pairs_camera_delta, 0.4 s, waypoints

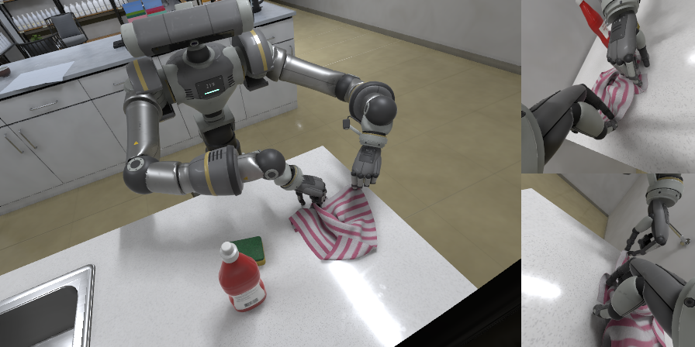R 146 75 729, 18 71 68, 98 -20 -4, 26, tips 12 13 105, 12 66 106, 5 36 63, -8 34 56, -18 33 50. L 261 34 701, 13 73 67, 48 -64 61, 0, tips 13 -32 103, 14 -45 103, 6 -38 53, -8 -36 47, -18 -35 43. Camera 1502, -15 -72 -68

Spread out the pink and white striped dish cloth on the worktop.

R: position x=+6 y=+3 z=+2 rotation rx=-1.0 ry=-4.5 rz=-4.3 grip=+1 thumb thumb_x=+0 thumb_y=+0 thumb_z=+0 index index_x=+0 index_y=+0 index_z=+0 middle middle_x=+0 middle_y=+0 middle_z=+0 ring ring_x=+0 ring_y=+0 ring_z=+0 little little_x=+0 little_y=+0 little_z=-1 | L: position x=+0 y=+0 z=+0 thumb thumb_x=+1 thumb_y=-6 thumb_z=-2 index index_x=+1 index_y=+5 index_z=-2 middle middle_x=+0 middle_y=+0 middle_z=+0 ring ring_x=+0 ring_y=+0 ring_z=+0 little little_x=+0 little_y=+0 little_z=+0
